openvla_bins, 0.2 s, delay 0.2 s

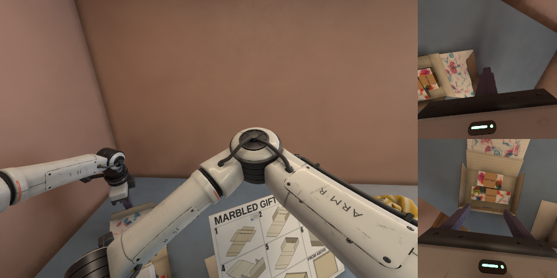R -176 410 328, -9 84 54, 90 -16 39, 100. L -324 281 570, -7 85 53, -41 -51 76, 0. Base. Camera 579, 0 -92 -39

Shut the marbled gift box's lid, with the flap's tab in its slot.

129 129 125 130 128 129 199 128 128 128 128 128 128 0 128 128 128
